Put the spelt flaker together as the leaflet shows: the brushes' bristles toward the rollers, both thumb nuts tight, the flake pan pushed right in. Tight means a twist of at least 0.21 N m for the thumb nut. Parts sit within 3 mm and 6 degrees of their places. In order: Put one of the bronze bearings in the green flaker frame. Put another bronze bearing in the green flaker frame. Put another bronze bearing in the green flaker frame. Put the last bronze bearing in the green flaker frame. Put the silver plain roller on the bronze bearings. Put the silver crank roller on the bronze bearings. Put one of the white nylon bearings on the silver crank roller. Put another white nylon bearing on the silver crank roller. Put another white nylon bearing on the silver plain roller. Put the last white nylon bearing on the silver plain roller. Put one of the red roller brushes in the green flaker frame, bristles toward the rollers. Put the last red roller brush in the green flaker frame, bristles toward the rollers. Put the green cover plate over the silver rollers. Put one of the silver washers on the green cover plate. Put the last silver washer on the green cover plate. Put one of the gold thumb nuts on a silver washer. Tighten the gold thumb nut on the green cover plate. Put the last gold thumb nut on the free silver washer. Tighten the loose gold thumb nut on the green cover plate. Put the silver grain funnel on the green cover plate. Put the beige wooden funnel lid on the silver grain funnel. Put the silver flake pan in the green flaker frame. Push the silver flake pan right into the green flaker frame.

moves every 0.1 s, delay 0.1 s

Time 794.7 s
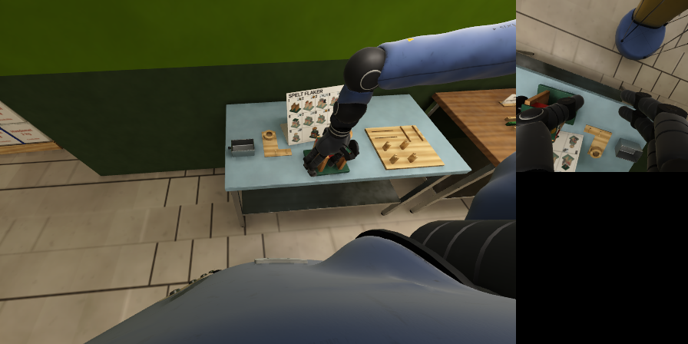C557 R559644353500600500407500464060t500458676i515540678m485540678e659528339

hold
hold
hold
R496500501500499500500t500499500i500501500m500501500
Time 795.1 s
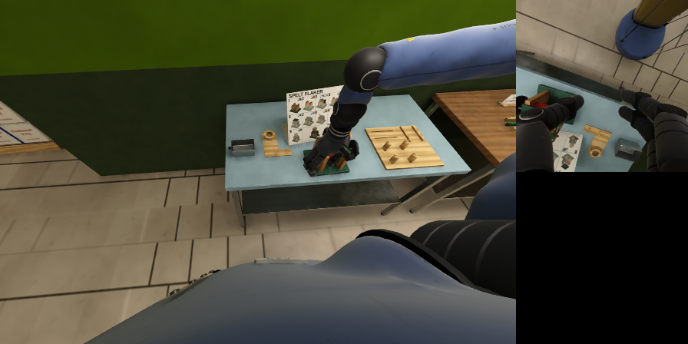C557 R559644353500600500407500463060t500458676i515540678m485540678e659528340

R492501504500497499500t500498500i500502500m500502500
R487502508499496499500
R484504511499495499500t500497500i500503500m500503500
R481506514499493499500
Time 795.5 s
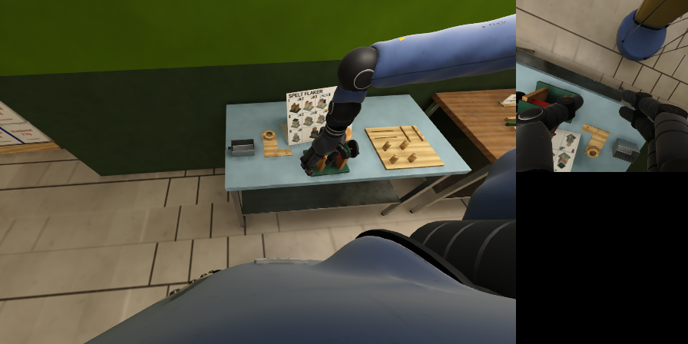C557 R556645355501600499408501460062t500457676i515541678m485541678e655527344

R477506517499491499500t500496500i500504500m500504500
R473507521498490498500e469497528
R470509523498489498500t500496500i500504500m500504500e463497530
R465511526498488498500t500496500i500504500m500504500
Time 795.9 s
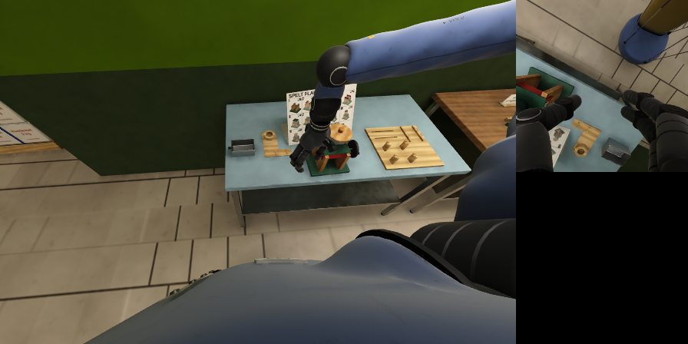C557 R547649363504600496414501449069t500453676i515545678m485545678e643526355

R463512528498486498500t500496500i500504500m500504500
R461512530498486497500t500496500i500505500m500505500
R462512530498486497500t500497500e450502528
R462512529498485498500t500495500i500505500m500505500e449502525
